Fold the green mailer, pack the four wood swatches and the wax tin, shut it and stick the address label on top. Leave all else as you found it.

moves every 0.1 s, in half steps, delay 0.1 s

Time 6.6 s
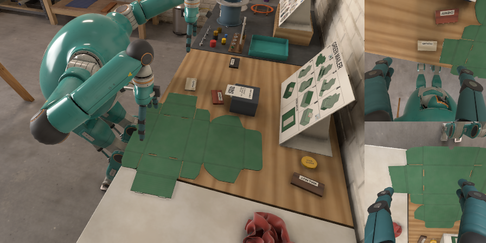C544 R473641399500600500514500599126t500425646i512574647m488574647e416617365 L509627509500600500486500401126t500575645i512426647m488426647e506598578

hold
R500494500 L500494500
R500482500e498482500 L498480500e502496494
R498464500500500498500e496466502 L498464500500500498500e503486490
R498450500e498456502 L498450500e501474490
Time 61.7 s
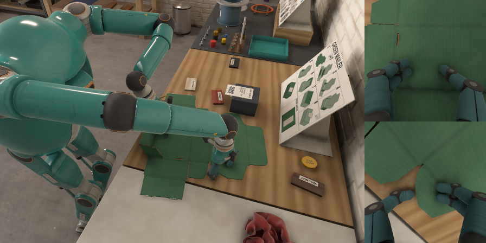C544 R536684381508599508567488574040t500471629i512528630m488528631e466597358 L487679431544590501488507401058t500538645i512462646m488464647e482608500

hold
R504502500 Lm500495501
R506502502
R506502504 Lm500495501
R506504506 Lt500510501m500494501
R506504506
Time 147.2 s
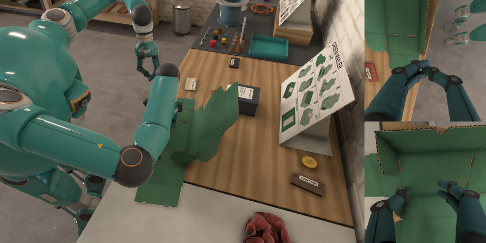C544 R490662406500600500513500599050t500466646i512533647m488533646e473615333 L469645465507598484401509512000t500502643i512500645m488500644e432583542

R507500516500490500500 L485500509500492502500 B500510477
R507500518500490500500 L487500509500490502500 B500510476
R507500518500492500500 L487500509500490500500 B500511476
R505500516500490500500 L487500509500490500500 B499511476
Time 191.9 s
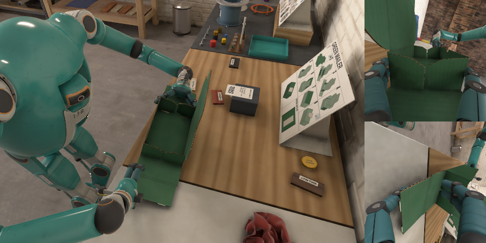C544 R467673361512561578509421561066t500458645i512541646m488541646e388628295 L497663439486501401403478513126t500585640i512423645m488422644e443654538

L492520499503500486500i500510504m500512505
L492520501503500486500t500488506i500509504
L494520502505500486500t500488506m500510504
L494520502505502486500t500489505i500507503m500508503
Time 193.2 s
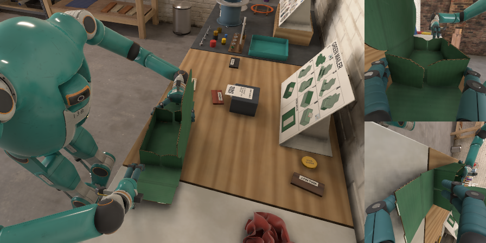C544 R467673361512561578509421561066t500458645i512541646m488541646e388628295 L493674439487510401401500513126t500584641i512421644m488421644e439657538

R524502498t500500501 Lt500490505i500510504m500510504
R530502496 Lt500491504i500509503
R530500494 Li500508503m500508503
R530500494 Lt500491504
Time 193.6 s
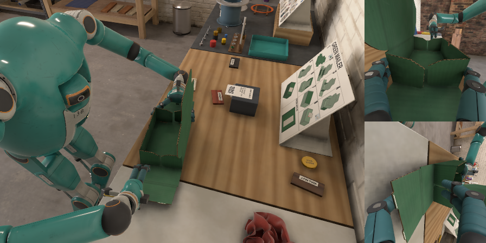C544 R471673360512561578509421561066t500458646i512541646m488541646e391630296 L493674439487510401401500513126t500584641i512422644m488422644e439657538

R530500496500500500500 Li500507503m500507503
R522500497 L500500500500502500500
R510500499t500500499 Li500508503m500508503
L500500500
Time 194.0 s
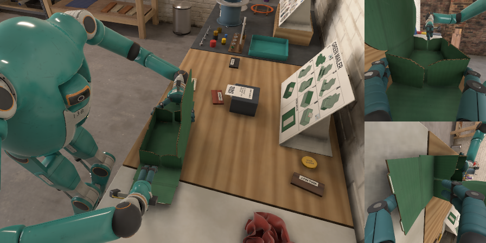C544 R477673359512561578509421561066t500458646i512541646m488541646e397632298 L493674439487510401401500514126t500584641i512421644m488421644e439657538

hold
R500500500 Lt500492504m500507503
Lt500496502i500503502m500503502
Lt500501500i500499500m500499500
Lt500502499i500498499m500499499
Lt500503498i500498498m500498498
Lt500503497i500497497m500496497
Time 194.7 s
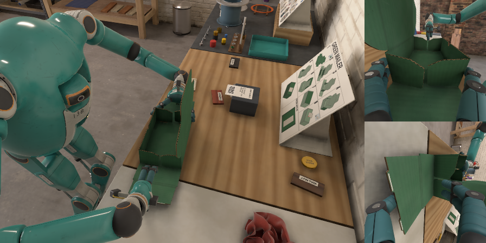C544 R477673359512561578509421561066t500458645i512541646m488541646e397632298 L493674439486510401401500514126t500586640i512420644m488420644e439657538

Lt500507494i500492494m500490493
Lt500515486i500483489m500482488
Lt500516486i500481488m500481488
Lt500510491
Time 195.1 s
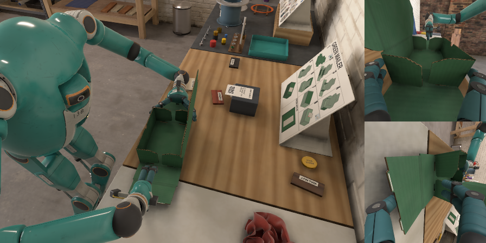C544 R477673359512561578509421561066t500458645i512541646m488541646e397632298 L493674439486510401401500514126t500593633i512412638m488411637e439657538

Lt500503497
Lt500501499m500499499
hold
L501498510504500498500
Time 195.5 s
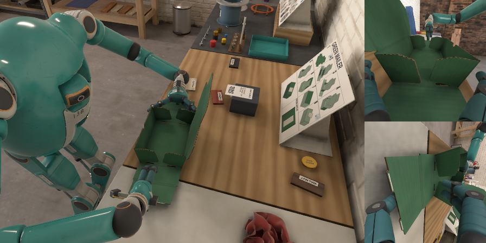C544 R477673359512561578509421561066t500458645i512541646m488541646e397632298 L493674439486510401401500514126t500602626i512398629m488397629e439657538

L504496524510502499500
L506494532512504499500
L506494534514506499500t500499501i500501500m500501500
L502488536516506497500t500491508i500510506m500511506
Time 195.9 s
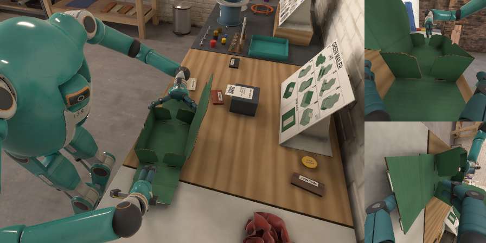C544 R477673359512561578509421561066t500458645i512541646m488541646e397632298 L494673443485516402401500515126t500602625i512398629m488397629e440653541

L497480538516502497500t500488510i500513508m500513508
L495476540518500497500t500488510i500513509m500512508
R500500500 L495474540518500497500t500487510i500512508m500511508
L496466526520500495500t500488508i500513508m500513508
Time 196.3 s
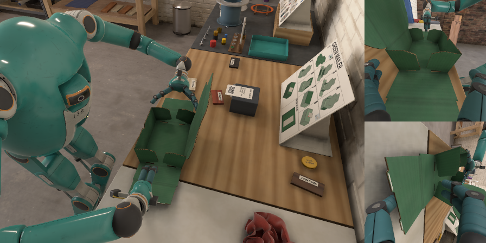C544 R477673359512561578509421561066t500458645i512541646m488541646e397632298 L494670451484528406401500517126t500592634i512410636m488409636e441645548

L496458506526500496500t500487508i500513508m500514508
L496450494532502496500t500488506i500512506m500514506e533420518
L497448490532502496500t500491503i500511503m500511503e537416513
L494456472532500494500t500493501i500512501m500509501e542430497
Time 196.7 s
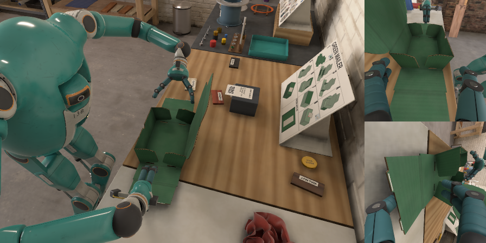C544 R477673359512561578509421561066t500458645i512541646m488541646e397632298 L493661454485546413402500517126t500577644i512424645m488424645e444631553

L488472445534500494500t500496500i500509500m500510500e556452474
L487480427536500494500t500503500m500506500
L489484421536500494500t500501500i500505500m500506500
L491494429532500494500t500496500i500505500m500506500
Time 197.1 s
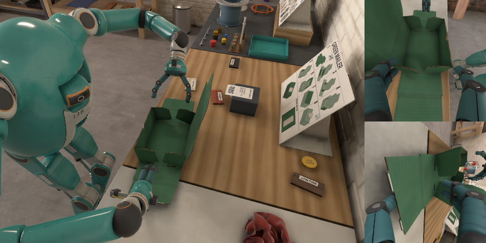C544 R477673359512561578509421561066t500458645i512541646m488541646e397632298 L490655444487568428402500518118t500571645i512436647m488436646e456619548

L490510437526498496500i500505500m500506500
L490522443522498495500t500494500i500505500m500506500
L491526447522500495500t500494500i500505500m500506500
L493524449522500497500t500495500i500505500m500506500
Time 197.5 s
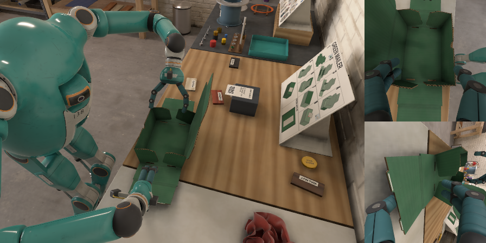C544 R477673359512561578509421561066t500458645i512541646m488541646e397632298 L488657431490582443401500517108t500567645i512442647m488443646e469618533

L493522447522500497500t500495500i500505500m500506500
L495532460516500497500t500495500i500505500m500506500
L495546478t500495500i500505500m500506500
L497552490t500495500i500505500m500506500
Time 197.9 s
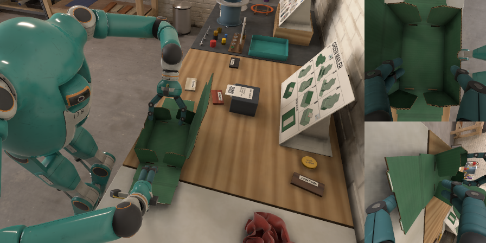C544 R477673359512561578509421561066t500458645i512541646m488541646e397632298 L487663420492590456402500517095t500561646i512448646m488450646e477619519

L497552490t500495500i500505500m500506500
L499538492t500495500i500505500m500506500
Lt500495500i500505500m500506500
Lt500494500i500505500m500505500
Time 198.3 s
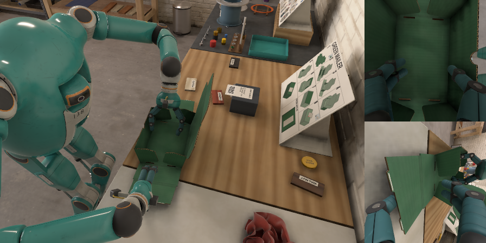C544 R477673359512561578509421561066t500458645i512541646m488541646e397632298 L486673418492590457402500517083t500555646i512453646m488457646e476625517

Lt500494500i500505500m500505500
L500500500t500495500i500505500m500505500
Lt500495500i500505500m500505500
Lt500495500i500505500m500505500
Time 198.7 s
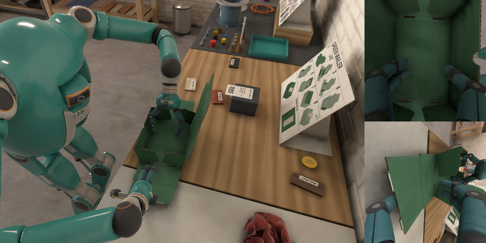C544 R477673359512561578509421561066t500458645i512541646m488541646e397632298 L486673418492590457402500517070t500548646i512459646m488462646e476625517

Lt500496500i500505500m500505500
Lt500495500i500505500m500504500
Lt500495500i500505500m500505500
Lt500495500i500505500m500504500
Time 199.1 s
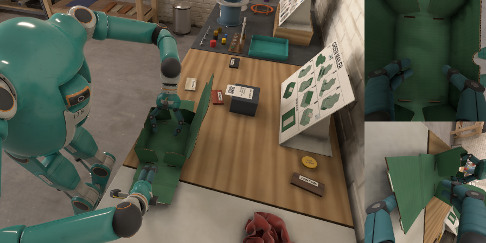C544 R477673359512561578509421561066t500458645i512541646m488541646e397632298 L486673418492590457402500517060t500543646i512464646m488468646e476625517

Lt500495500i500505500m500504500
Lt500495500i500505500m500504500
Lt500495500i500505500m500504500
Lt500495500i500505500m500504500
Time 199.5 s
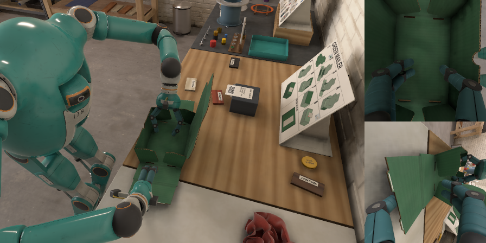C544 R477673359512561578509421561066t500458645i512541646m488541646e397632298 L486673418492590457402500517049t500537646i512470647m488472646e476625517

Lt500495500i500505500m500504500
Lt500495500i500505500m500504500
Lt500495500i500505500m500504500
Lt500495500i500505500m500504500
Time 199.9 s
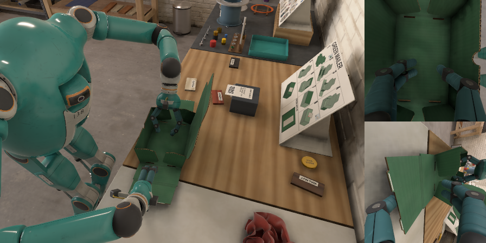C544 R477673359512561578509421561066t500458645i512541646m488541646e397632298 L486673418492590457402500517038t500531646i512476646m488477646e476625517

Lt500495500i500505500m500504500
Lt500495500i500505500m500504500
Lt500495500i500505500m500504500
Rt500500501 Lt500495500i500505500m500504500
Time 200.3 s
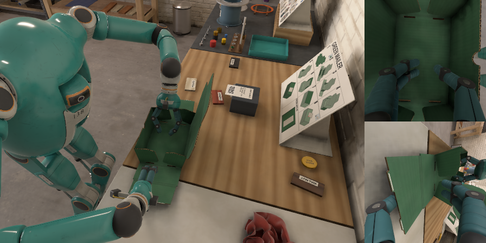C544 R477673359512561578509421561066t500458645i512541646m488541646e397632298 L486673418492590457402500517027t500525646i512481646m488481646e476625517

Lt500495500i500505500m500504500
Lt500495500i500505500m500504500
Lt500495500i500505500m500504500
Lt500495500i500505500m500504500
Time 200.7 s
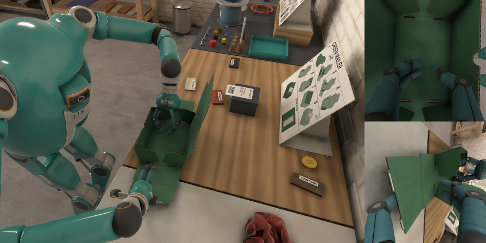C544 R477673359512561578509421561066t500458646i512541646m488541646e397632298 L486673418492590457402500517016t500519646i512487647m488486646e476625517

L500504500t500503500i500492500m500494500
Rt500499499 L500518500t500512500i500483500m500484500
L502534502t500521500i500475500m500476500
L502532502t500525500i500472500m500473500
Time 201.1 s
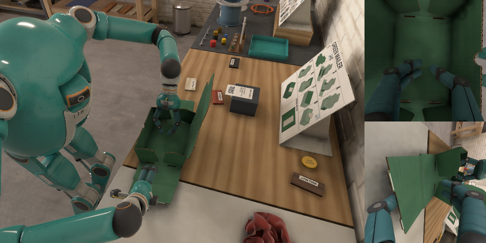C544 R477673359512561578509421561066t500458646i512541646m488541646e397632298 L486675418492590457402500517020t500520646i512483647m488483646e476626517

L500522500t500520500i500478500m500479500
L500520498m500483500
L502524500m500483501
Rt500501500 L502524500m500481502
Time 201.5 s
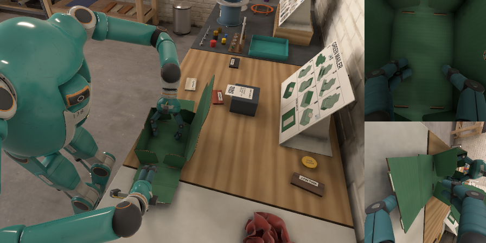C544 R477673359512561578509421561067t500457645i512541646m488541646e397632298 L487679418493590456402501517067t500545646i512456647m488466645e475628517

Lm500479502
Lm500476503
Lm500474502
R504498498t500501500i500499500m500499500 Lm500471502
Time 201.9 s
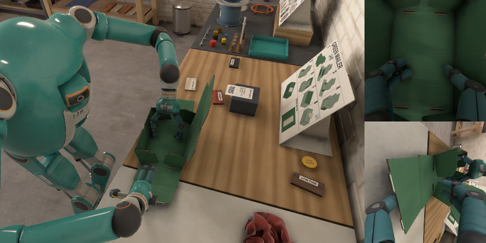C544 R477673359512561578509421561066t500458645i512541646m488541646e397632298 L487679418494590456401502517070t500547646i512454647m488465644e475628517

R506486500t500502500 Lm500469502
R508474501500502500500t500501500 Lm500467501
R508468501500504500500t500504500i500497500m500497500 Lm500467500
R508466501500504500500t500508500i500494500m500494500e501476492 Lm500470499
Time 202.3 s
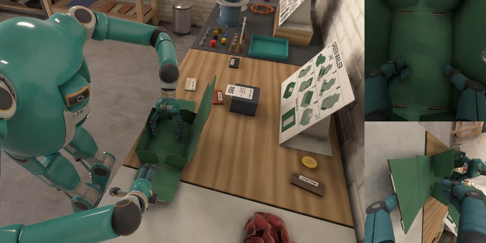C544 R477670359512561578509421561065t500458645i512540647m488540646e397631298 L486679418495590456402503517073t500547646i512454647m488459646e475628517

R508466505t500511499i500493499m500492500 Lm500474498
R505466508t500500501i500501500m500501500 Lm500486499
R505470512t500497500 Lt500495499i500504499m500508500
R505470514t500495500 Lt500486499i500510500m500521501
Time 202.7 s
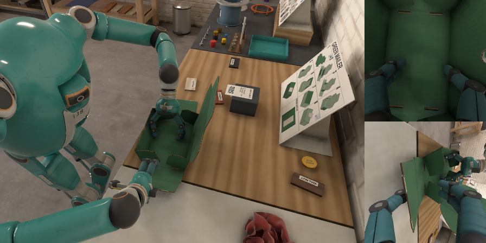C544 R478663360514561578510421560053t500464645i512535646m488535646e397627297 L487679418495589456402503517083t500547646i512454647m488438646e475629517

R507470516t500497499 Lt500476496i500517498m500530500
R507472518t500499500 Lt500476496i500517498m500531500
R505474520t500501500 Lt500490498i500507499m500528500
R505472522 Lt500520502i500485501m500510501
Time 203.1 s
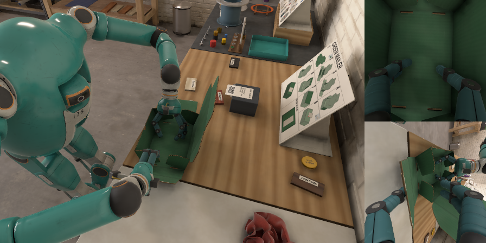C544 R479657364514561578510421561065t500457645i512538647m488539646e399625297 L488679417496589455402504518053t500527643i512469645m488446645e475628517

R504476524t500503500 Lm500508502
R506480526t500504500 Lt500519502i500486501m500507502
R508482529t500504500 Lm500509502
R508484527t500504500 Lm500511502
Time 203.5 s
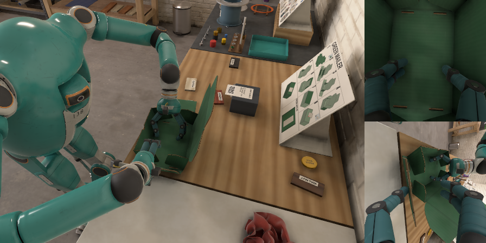C544 R480652369514561578510421561064t500458646i512539647m488539646e402624297 L488679418496589456402504517075t500545645i512456646m488449645e475628517

R506488526 Lm500512503
R506488528
R506488528 Lm500513503
R506490526 Lm500514502
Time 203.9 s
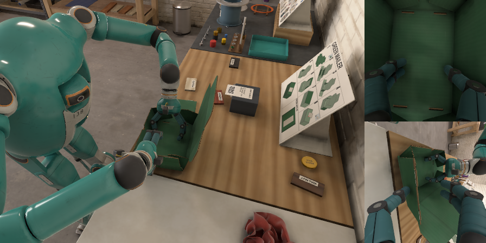C544 R481648375514561578510421561062t500460646i512539647m488539646e406624298 L488679418496589456402504517078t500547645i512455647m488450646e475628517

R503494516 Lm500514502
R502498504 Lm500515502
hold
Lm500516501
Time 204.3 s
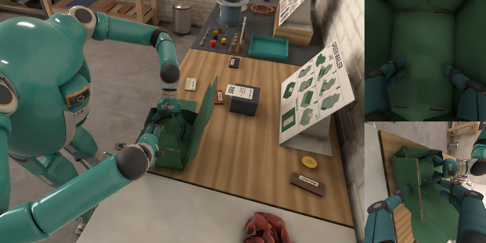C544 R481647378514561578510421561062t500460646i512539647m488539646e408624299 L488679418496589455402505517078t500547645i512454647m488451647e475628517

R502500502t500501500i500497500m500497501e502492498 Lm500516501
R509498515t500505499i500496500m500496500 Lm500517501
R514496529500502500500t500506499i500496500m500496500
R514496537t500507499i500496499m500496499 Lm500517500
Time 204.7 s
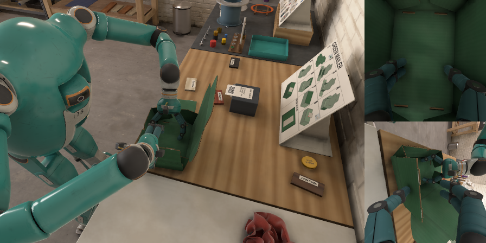C544 R482647379514561578510421561059t500461645i512537647m488537647e409623299 L488679418497589456402505517077t500547645i512454647m488451647e475628517

R510496537t500500501i500501500m500500501 Lm500518500
R508496535i500501500m500501500
R508498531 Lm500518500
R507500518t500499500 Lm500518500
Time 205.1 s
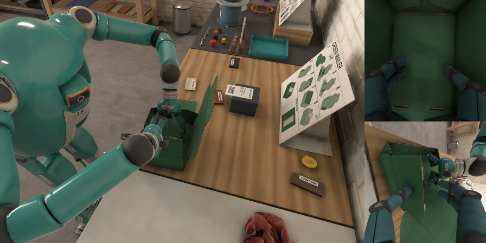C544 R484646387514561578511421561055t500463646i512535646m488535647e414624302 L488679418497589455402505517077t500547645i512454647m488452647e475628517

Lm500519500
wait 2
Lm500520500
hold
R502502500t500501499
hold
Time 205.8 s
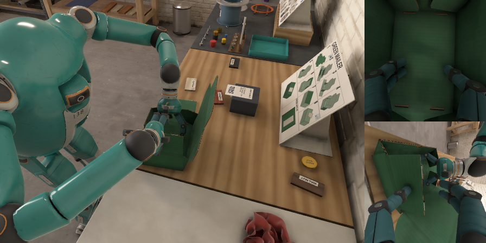C544 R485646389514561578511421561057t500462646i512535646m488536646e416625303 L488679418497589455402505517077t500547645i512454647m488452647e475628517

R502502502t500502500 Lm500521499
hold
hold
Lm500521499
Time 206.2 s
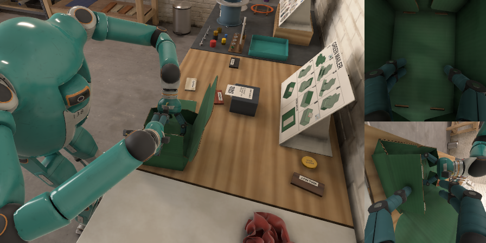C544 R485646389514561578511421561056t500463645i512535646m488536646e416625303 L489679418497589455402505517077t500547645i512454647m488453646e475628517

hold
R500500498
R499500484502500500500 Lm500521499
R498500470504500500500 Lm500522499
R496500464506500500500
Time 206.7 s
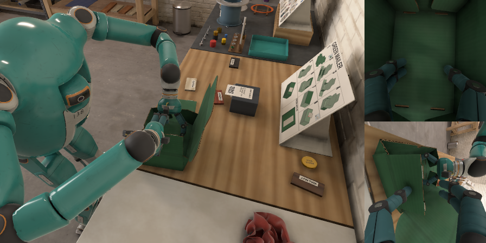C544 R485646388514561578511421560055t500463645i512535646m488536646e415625303 L489679418497589455402505517076t500547645i512454647m488453646e475628517

R494502466
R494506466502500500500 Lm500520500
R496508466 Lm500517500
R496510468 Lm500514501
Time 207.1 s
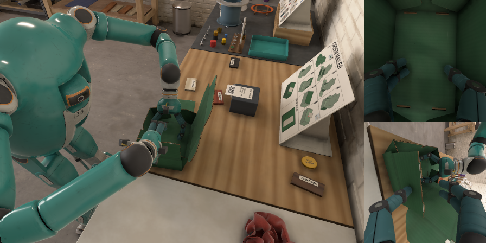C544 R483646380514559580511419558055t500463646i512535646m488536646e410625300 L488679418496589455402504517073t500547645i512454647m488460646e475628517

R494510470 Lm500511501
R494512470e479494491 Lm500509502
R494512468e481492491 Lm500507502
R496512466500500500500t500499500 Lm500505502
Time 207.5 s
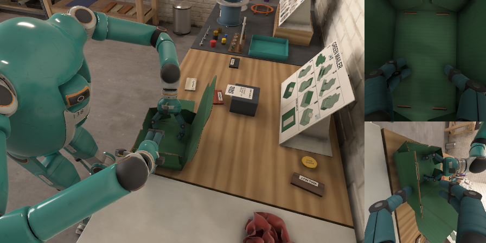C544 R482648374514559580511419558055t500464646i512535646m488536646e405625298 L488679418496589455402504517072t500547645i512454647m488462646e475628517

R496512468 Lm500504502
R496512468 Lm500503502
R496514470 Lm500501502
R496514470 Lm500500502
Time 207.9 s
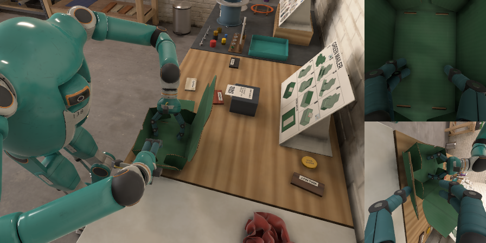C544 R481650366515559580511419558056t500463645i512535646m488536646e401624297 L488679418496589456402504517073t500547645i512454647m488461646e475628517

R494514468 Lm500499502
R493518459 Lm500498502
R493524451502500500500t500504500i500496500m500496500 L494522502m500496502
R496526446508500499500t500505500i500495500m500495500 L494508504m500495502
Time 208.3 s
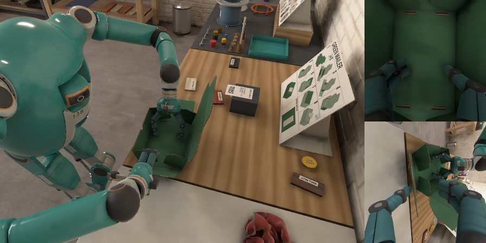C544 R479653359515559580511419558056t500463645i512535646m488536646e398624296 L488679418496589456402504517073t500547645i512454647m488460646e475628517

R496524446514500497500t500509500i500492500m500491500e480514499 L496490504m500495502
R495522448518500497500t500503500i500498500m500498500 L498474500m500496501e508480497
R495522450518500497500t500511498i500492499m500492499 L500460496m500497500
R498528472518500497500t500505500i500495500m500496500 L502454502m500499499
